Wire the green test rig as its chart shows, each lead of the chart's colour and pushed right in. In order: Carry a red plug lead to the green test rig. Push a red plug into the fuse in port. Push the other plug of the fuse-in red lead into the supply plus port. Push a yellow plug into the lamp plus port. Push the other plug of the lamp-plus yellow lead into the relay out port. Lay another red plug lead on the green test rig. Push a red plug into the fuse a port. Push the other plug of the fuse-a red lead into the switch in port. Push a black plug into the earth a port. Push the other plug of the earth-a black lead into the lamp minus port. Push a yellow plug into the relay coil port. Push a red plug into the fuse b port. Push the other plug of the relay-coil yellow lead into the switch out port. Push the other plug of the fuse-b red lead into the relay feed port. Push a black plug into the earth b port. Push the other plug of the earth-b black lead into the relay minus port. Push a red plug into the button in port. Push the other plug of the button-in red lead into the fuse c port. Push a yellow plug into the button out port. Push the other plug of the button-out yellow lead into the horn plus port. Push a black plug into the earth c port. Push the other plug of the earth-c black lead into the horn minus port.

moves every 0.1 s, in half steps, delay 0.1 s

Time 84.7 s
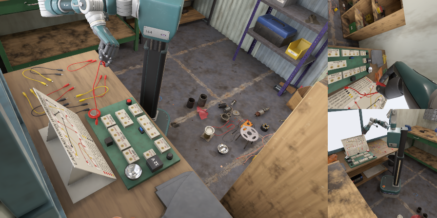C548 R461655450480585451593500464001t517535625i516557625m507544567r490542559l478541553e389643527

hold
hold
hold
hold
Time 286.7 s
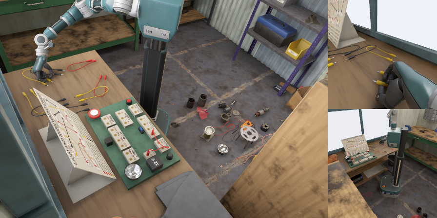C548 R368750515546585473451499413008t518530607i518563607m506543574r490541566l479539560e410676600

R502498499502500499500
hold
hold
hold
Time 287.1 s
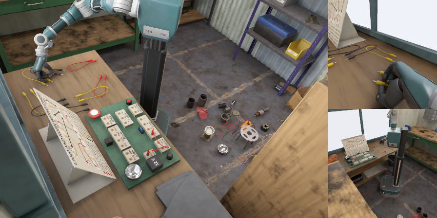C548 R368750515546585474452500413009t518530607i518564608m506543574r490541566l479539560e410676601

hold
hold
R502500499502502499500
R504500501
hold
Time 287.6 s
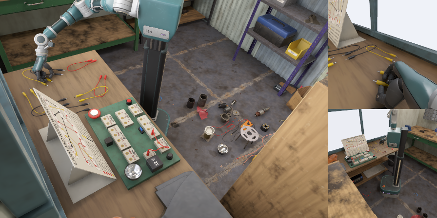C548 R368750515546585474451500413009t518530607i518564608m506543574r490541566l479539560e410675601

R502502499
R500502500
R500502500i500500499
R500504500
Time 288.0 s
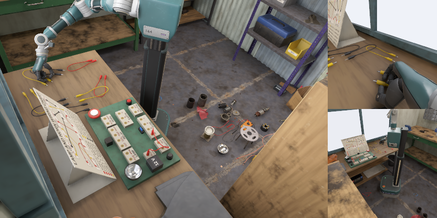C548 R368750515546585474451500413008t518530607i518563608m506543574r490541566l479539560e410675601

R499504498i499501500
R501504497
R502500499
hold
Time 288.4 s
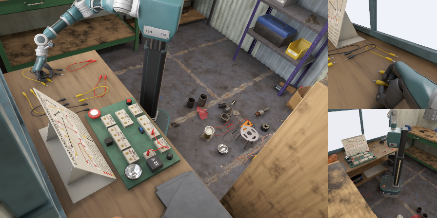C548 R368750515546585474451500413008t518530607i518562607m506543574r490541566l479539560e410676600

R502500499i499502501
Ri499502501
hold
hold
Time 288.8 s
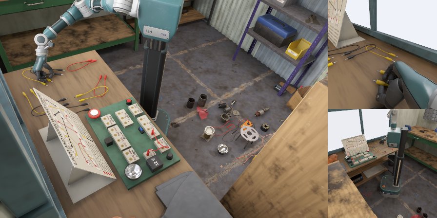C548 R368750515546585474451500413008t518530607i518563607m506543574r490541566l479539560e410676600

Ri499501501
hold
R501500497
hold
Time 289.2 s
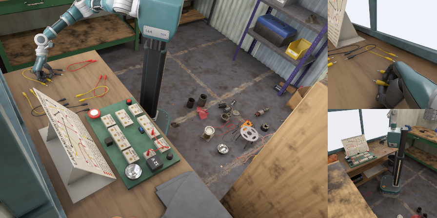C548 R368750515546585474451500413009t518530607i518564608m506543574r490541566l479539560e410676600

R501502497
hold
R502504499
hold
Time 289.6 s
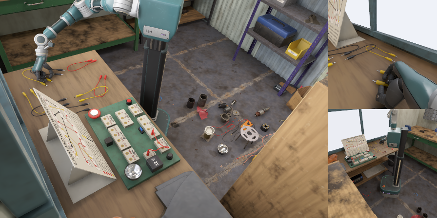C548 R368750515546585474451500413008t518530607i518564608m506543574r490541566l479539560e410676600

R502500499500500500500
hold
hold
hold
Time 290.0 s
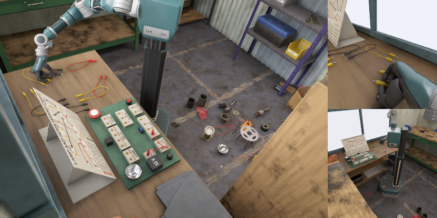C548 R368750515546585474451500413008t518530607i518564608m506543574r490541566l479539560e410676600

hold
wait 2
R504500499i500501500
R504502499
hold
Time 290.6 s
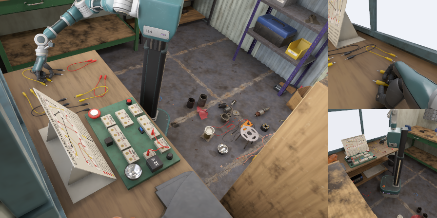C548 R368750515546585474451500413009t518530607i518564608m506543574r490541566l479539560e410676600

R502504499
hold
Ri499500500
R504500499i500499500
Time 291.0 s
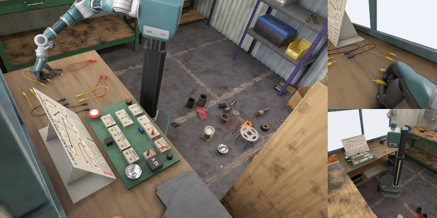C548 R368751515546585474451500413009t518530607i517564608m506543574r490541566l479539560e410676600

R504502499
R502502499
R500502500e502512495
hold
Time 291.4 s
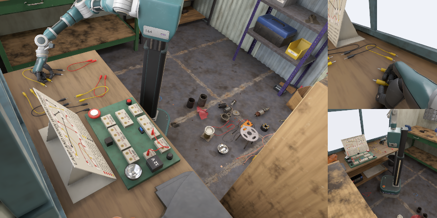C548 R368751515546585474451500413009t518530607i518564608m506543574r490541566l479539560e410676600

R502500499
R502500499
hold
R502500499
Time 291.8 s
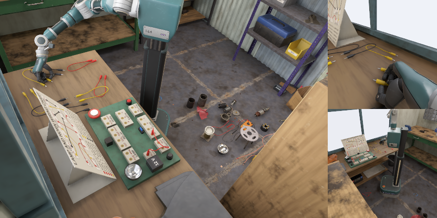C548 R368752515546585474451500413009t518530607i518564608m506543574r490541566l479539560e411678600

hold
R504502499
R504504499e504512494
hold
R502498499
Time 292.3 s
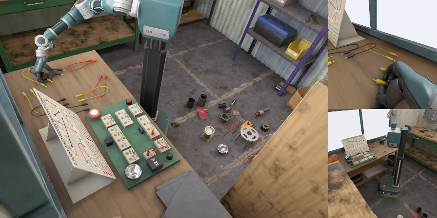C548 R368752515546585474451500413008t518530606i518563608m506543574r490541566l479539560e411678600

hold
hold
hold
hold
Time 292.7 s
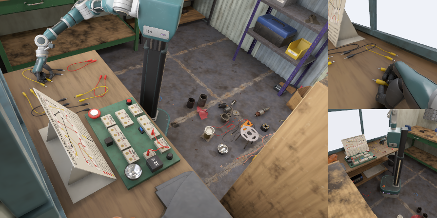C548 R368752515546585474451500413008t518530607i518563608m506543574r490541566l479539560e411678600

hold
Rt500505500i501495500
R504500499
Ri501495500
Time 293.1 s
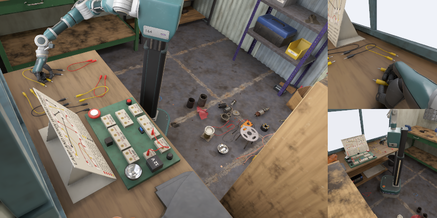C548 R368752515546585474451500413005t518532607i518561608m506543574r490541566l479539560e411678600

Ri500495500
Rt500498500i500499500
Rt500501498i500496498m500500499r500500499l500500499
Rt500506497i501493496m500500497r500500497l500500497
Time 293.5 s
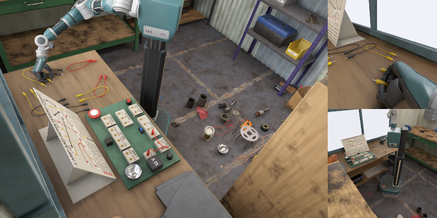C548 R368752514546585474451500413002t518533607i519558608m506543574r490541566l479539560e411678600

Rt500508496i501492496l501500497
R504502499t500505498i501495498m500500497r500500497
Rt500503499i500497499m500500497r500500497l501501498
R504502499m500500497l500500498
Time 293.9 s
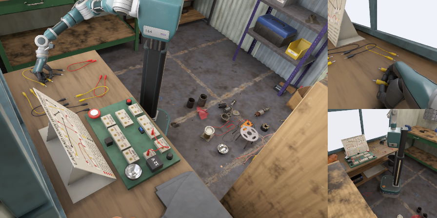C548 R368752514546585474451500413000t518534606i519556607m507544570r490541562l479540556e411679600

Rt501504498i501496498m500500497r500500497l500500498
Rt501505498i501495498m500500497l500500498
Ri501494497m500500497r500501497l500501498
Rt500506497i501493497m500500497l500501498
Rt500507497m500501498r500501498l500501498
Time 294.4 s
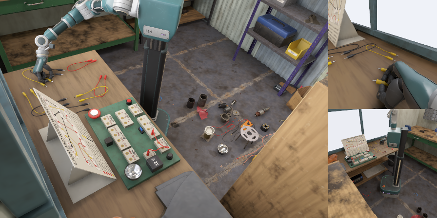C548 R368752514546585474451500413000t518534606i519556607m507544566r490541559l479540553e411679600

R503500501m500501498r500501498
Rl500501499
R502502499r499501499
hold
hold
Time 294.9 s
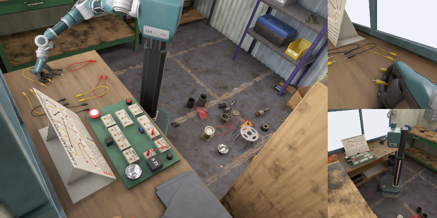C548 R368752514546585474451500413001t518535606i519556608m507545563r490542556l478542551e411679600

R504498499
R504494499
R504488499t500506497i501494497r500501499
R504480499t501503498i501496498
R502474499t501503499i501497498m500500501r500500501
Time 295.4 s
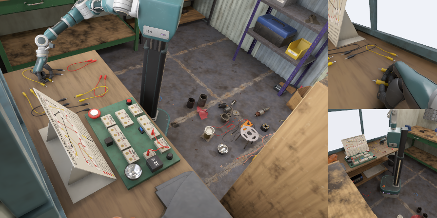C548 R369751514546585474451500413001t517535606i519556608m507545563r490543556l478542551e411678600

R500472500l501500501
R500480500t500503499m500500502l501499501
Rr500500501
hold
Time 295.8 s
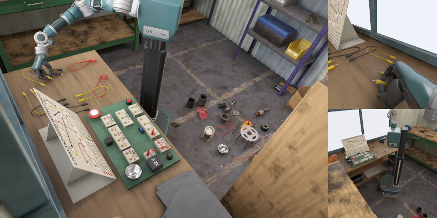C548 R368746514546585474451500413001t518534606i519556608m507545564r490542557l478542552e411675602

hold
R501496497t501505497i501494497
R503492497t501508496i501492496m500500499
R503488497r500500499l500501499
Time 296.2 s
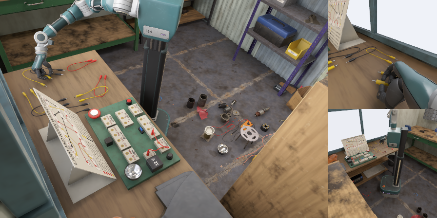C548 R368746514546585474451500413001t518534606i519556608m507545565r490542558l479541552e411675602

R501486497i501492496m500500498
R501482497500498500500t501509496r500501498
R502482495
R502480495
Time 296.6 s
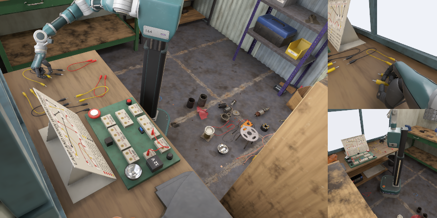C548 R368743514546585474451500413001t518535606i519556608m507545563r490543556l478542551e410673602

R501480496500498500500
R501476496
R502476495500498500500
R502472495500498500500
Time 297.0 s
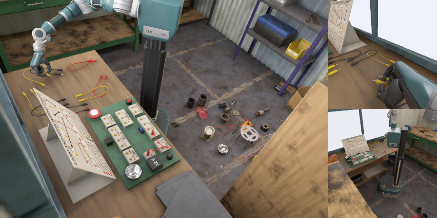C548 R368738513547585475452500412001t518535606i519556608m507545563r490543556l478542551e409671603

R502470495499496498500
R504466494
R506462492500496500500
R506458492500496500500
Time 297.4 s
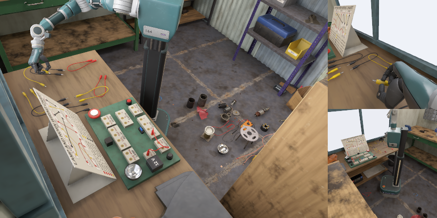C548 R368733512548584475454500411001t518535606i519556608m507545563r490543556l478542551e409669603

R506456492499496498500
R506452492499496498500
R506448492500496500500
R505440490500494500500
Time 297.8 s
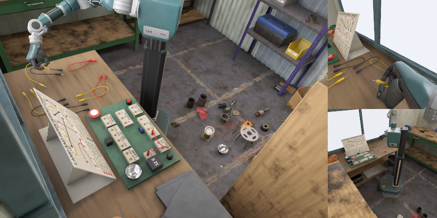C548 R369724511549584477456500410001t518535606i519556608m507545563r490543556l478542551e408665604

R509434489499494498500
R511432488499494498500
R513434487499494498500
R511430490499492498500
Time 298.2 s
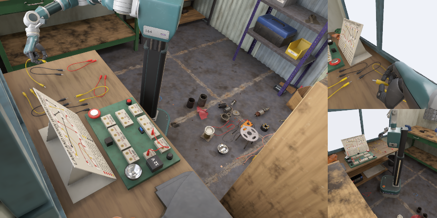C548 R370712509550584478460500408001t518535606i519556608m507545563r490543556l478542551e406661604

R510424492499492498500
R509418495500488500500
R512412492500486500500i502491495e484488484
R514404491500484500500t501511494i502489493
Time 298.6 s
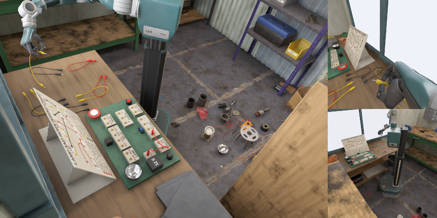C548 R372694507552583482467500406001t518535606i519556608m507545563r490543556l478542551e404656603

R518400490500484500500t501513493i503488492
R521400488500482500500t501515492i501486491
R525406485499482498500t502516491i500485490
R526418483499480498500t503517490i504484489e474488462
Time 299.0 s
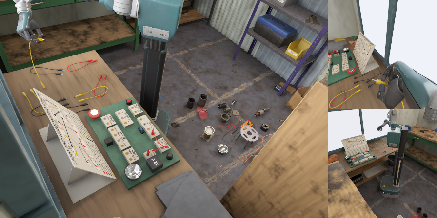C548 R376674505554584488478500402000t517535606i519556608m507545563r490543556l478542551e400652599

R529434480502478499500
R537446477500472500500
R547456476500464500500t502513493i503487492l500500499
R558458472500460500500t502509496i502491495m500501499
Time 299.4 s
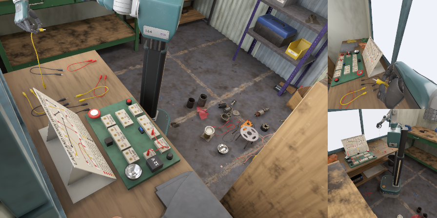C548 R381662502555583496492500400000t517535606i519555608m507545563r490543556l478542551e396650593

R569460468500458500500t502508496i502492495
R579464465500458500500t501508496
R585468465500460500500
R590472465500460500500
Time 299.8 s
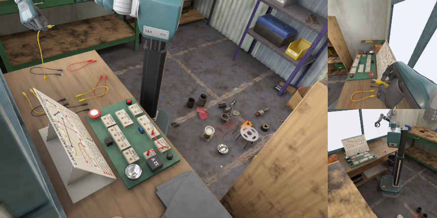C548 R394654496554583512521500402001t518535606i520555608m507546562r490543556l478542550e391646582

R592476466498460501500
R592480466498462501500
R591484469500462500500
R588490472500462500500
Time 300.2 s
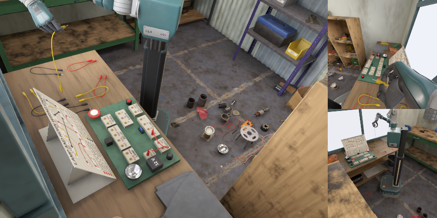C548 R414649488547584528551500414001t518535606i520555608m507546562r490543556l478542550e387639567

R585496475500464500500
R582500480498466501500
R576500482498468501500
R576502481498470501500e501474441
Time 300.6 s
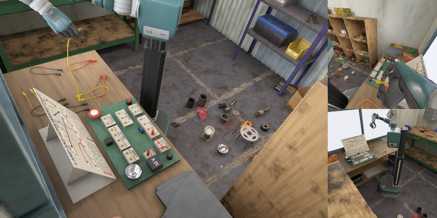C548 R429648484539584538569500428001t517535606i520555608m507546562r490543556l478542550e386636558

R574502475500472500500
R574502477500472500500
R571502480500472500500
R569500485498474501500
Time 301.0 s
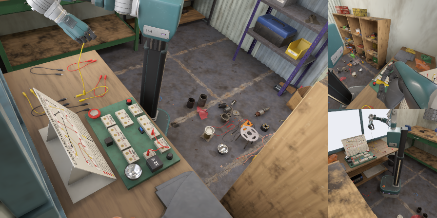C548 R445649479528584546584501446001t517535606i520555608m507546562r490543556l478542550e387630540

R567500486497476499500e514480442
R563498487497478499500
R559496488500480500500
R556498491500482500500
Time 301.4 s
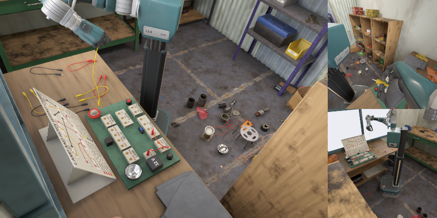C548 R456649476521585549592500460001t517535606i520555608m507546562r490543556l478542550e389627531

R552500493500482500500
R549498494498484501500
R544498493500486500500
R540500493500486500500
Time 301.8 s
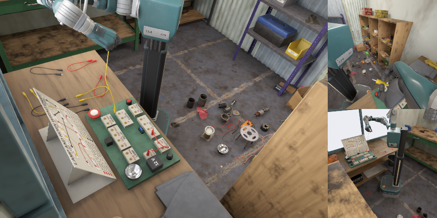C548 R466649474514585551596500472001t517535606i520555608m507546562r490543556l478542550e393625520

R536500494500488500500t502508496i500492496m500500501l500500501e517490469
R524500496
hold
hold
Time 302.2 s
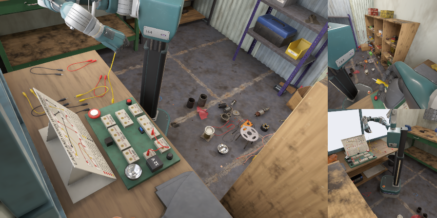C548 R473649472510585552598500480001t518535606i519555608m507546563r490543556l478542551e396623514

hold
hold
hold
R505500502
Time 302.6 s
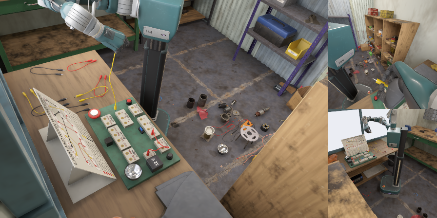C548 R472649472511585552598500480001t518535606i519555608m507546563r490543556l478542551e396623514

hold
hold
R503500503
hold
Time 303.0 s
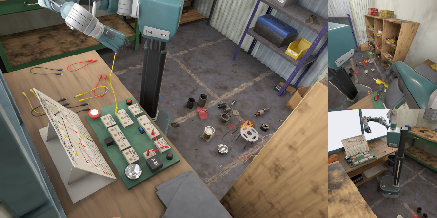C548 R473649472511585552598500480001t518535606i519555608m507546563r490543556l478542551e396623514

hold
hold
R513500500498496501500
R525502498498492501500
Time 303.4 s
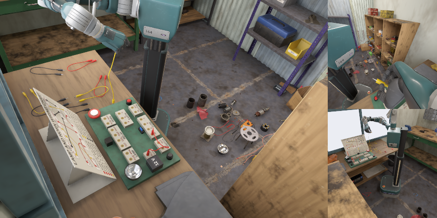C548 R473649472511585552598500480001t518535606i519555608m507546563r490543556l478542551e396623514

R530500496500490500500
R528500497500490500500
R523500499500492500500
R521500499500494500500
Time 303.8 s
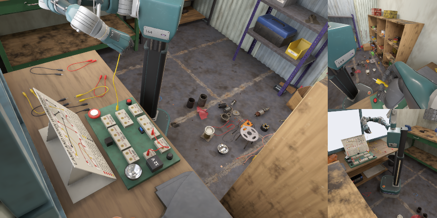C548 R478650471507585552599500487001t518535606i519555608m507546563r490543556l478542551e400623508

R519500500500496500500
R516502499500496500500
R516500499500496500500
R515500499498496501500
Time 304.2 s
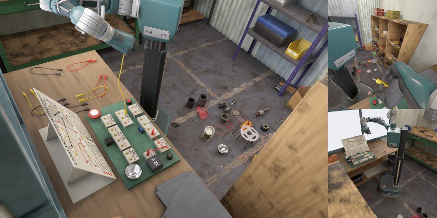C548 R481650471505585553599500490001t518535606i519555608m507546563r490543556l478542551e402623505

R511498501
R505500502500498500500
hold
R503500501
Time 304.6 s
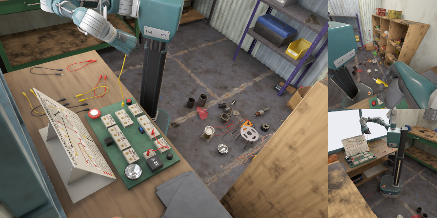C548 R482650471504585552600500492001t518535606i519555608m507546563r490543556l478542551e402623504

hold
hold
hold
hold
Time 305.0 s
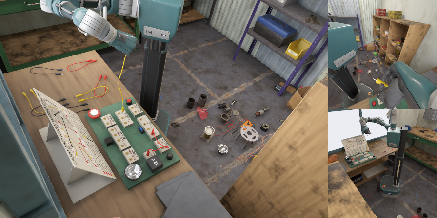C548 R482650470504585553600500492001t518535606i519555608m507546563r490543556l478542551e403623504

hold
hold
hold
hold
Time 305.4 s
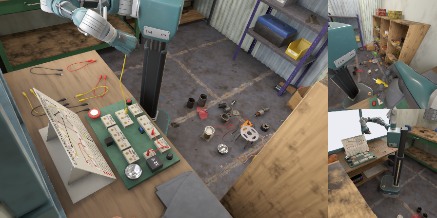C548 R482650470504585553600500492001t518535606i519555608m507546563r490543556l478542551e403623504

hold
hold
hold
hold
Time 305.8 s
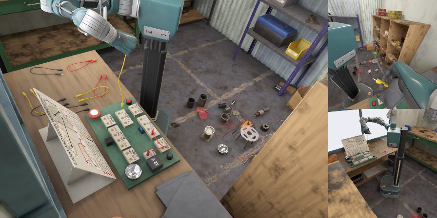C548 R482650470504585553600500492001t518535606i519555608m507546563r490543556l478542551e403623504

hold
hold
hold
hold
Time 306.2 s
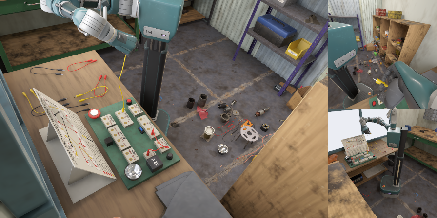C548 R482650470504585553600500492001t518535606i519555608m507546563r490543556l478542551e403623504

hold
hold
hold
hold
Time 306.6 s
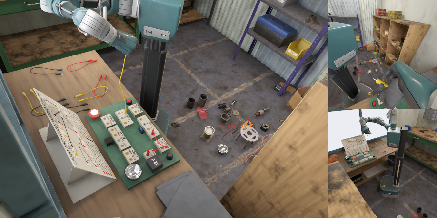C548 R482650470504585553600500492001t518535606i519555608m507546563r490543556l478542551e403623504

Rt500508496i502492495l501500500
hold
hold
hold
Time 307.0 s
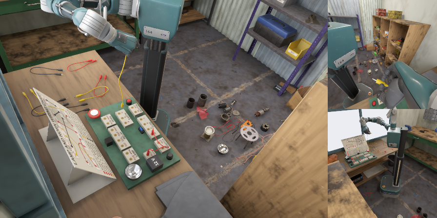C548 R482650470504585553600500492001t518535606i520555608m507546563r490543556l478542551e403623504

hold
hold
hold
hold
